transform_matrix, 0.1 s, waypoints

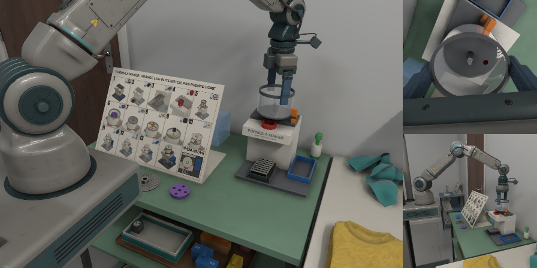R 602 -294 254, 0 0 -100, -83 -56 0, 100. Base. Camera -264 -489 582, 79 40 -47, 45 -89 0
matrix: 0.564 -0.825 0.002 0.602 -0.825 -0.564 0.005 -0.294 -0.003 -0.004 -1.000 0.254; gripper: 0.100
base: 0.000 0.000 0.000

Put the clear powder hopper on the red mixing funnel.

matrix: 0.564 -0.826 0.002 0.602 -0.826 -0.564 0.005 -0.293 -0.003 -0.004 -1.000 0.252; gripper: 0.095
base: 0.001 0.000 0.001
